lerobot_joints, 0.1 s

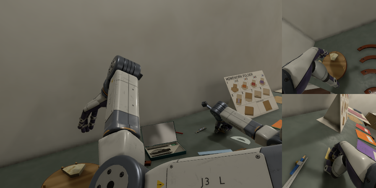R joints 6 26 32 81 -19 -80 86, 401 -693 756, 23 -16 -96, -40 -91 6, 3, tips 18 34 106, 18 61 108, 6 44 74, -10 40 66, -22 39 59. L joints 67 8 -52 84 28 -97 50, 648 6 1017, 0 0 -100, -100 0 0, 96, tips 15 12 123, 21 -106 124, 4 -106 125, -13 -107 122, -28 -104 102. Torso joints 689. Base. Camera 232 476 1296, 48 -84 -26, -87 -49 -4
{"right_j1.pos": 6.4, "right_j2.pos": 26.0, "right_j3.pos": 31.6, "right_j4.pos": 81.2, "right_j5.pos": -19.1, "right_j6.pos": -79.7, "right_j7.pos": 85.9, "right_grip.pos": 3, "right_thumb_x.pos": 17.7, "right_thumb_y.pos": 33.9, "right_thumb_z.pos": 105.7, "right_index_x.pos": 18.3, "right_index_y.pos": 60.5, "right_index_z.pos": 107.9, "right_middle_x.pos": 6.0, "right_middle_y.pos": 43.8, "right_middle_z.pos": 74.3, "right_ring_x.pos": -9.9, "right_ring_y.pos": 39.7, "right_ring_z.pos": 65.9, "right_little_x.pos": -21.5, "right_little_y.pos": 38.8, "right_little_z.pos": 59.4, "left_j1.pos": 66.7, "left_j2.pos": 8.3, "left_j3.pos": -51.8, "left_j4.pos": 84.0, "left_j5.pos": 28.0, "left_j6.pos": -96.8, "left_j7.pos": 49.8, "left_grip.pos": 100, "left_thumb_x.pos": 15.0, "left_thumb_y.pos": 12.0, "left_thumb_z.pos": 123.1, "left_index_x.pos": 21.1, "left_index_y.pos": -105.6, "left_index_z.pos": 124.2, "left_middle_x.pos": 4.0, "left_middle_y.pos": -106.2, "left_middle_z.pos": 125.3, "left_ring_x.pos": -12.6, "left_ring_y.pos": -106.9, "left_ring_z.pos": 121.5, "left_little_x.pos": -28.2, "left_little_y.pos": -104.4, "left_little_z.pos": 102.2, "t1.pos": 689.3, "forward.pos": 0.0, "left.pos": 0.0, "turn_left.pos": 0.0}

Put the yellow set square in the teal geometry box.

{"right_j1.pos": 6.5, "right_j2.pos": 26.0, "right_j3.pos": 31.4, "right_j4.pos": 80.5, "right_j5.pos": -19.2, "right_j6.pos": -79.3, "right_j7.pos": 86.1, "right_grip.pos": 4, "right_thumb_x.pos": 17.5, "right_thumb_y.pos": 34.4, "right_thumb_z.pos": 106.8, "right_index_x.pos": 18.3, "right_index_y.pos": 59.7, "right_index_z.pos": 108.0, "right_middle_x.pos": 5.7, "right_middle_y.pos": 44.0, "right_middle_z.pos": 74.0, "right_ring_x.pos": -10.0, "right_ring_y.pos": 40.0, "right_ring_z.pos": 65.7, "right_little_x.pos": -21.2, "right_little_y.pos": 38.9, "right_little_z.pos": 58.8, "left_j1.pos": 66.7, "left_j2.pos": 8.1, "left_j3.pos": -51.8, "left_j4.pos": 83.8, "left_j5.pos": 28.0, "left_j6.pos": -96.7, "left_j7.pos": 49.8, "left_grip.pos": 100, "left_thumb_x.pos": 15.0, "left_thumb_y.pos": 12.0, "left_thumb_z.pos": 123.1, "left_index_x.pos": 21.1, "left_index_y.pos": -105.6, "left_index_z.pos": 124.2, "left_middle_x.pos": 4.0, "left_middle_y.pos": -106.2, "left_middle_z.pos": 125.3, "left_ring_x.pos": -12.6, "left_ring_y.pos": -106.9, "left_ring_z.pos": 121.5, "left_little_x.pos": -28.2, "left_little_y.pos": -104.4, "left_little_z.pos": 102.2, "t1.pos": 689.1, "forward.pos": 0.0, "left.pos": 0.0, "turn_left.pos": 0.0}
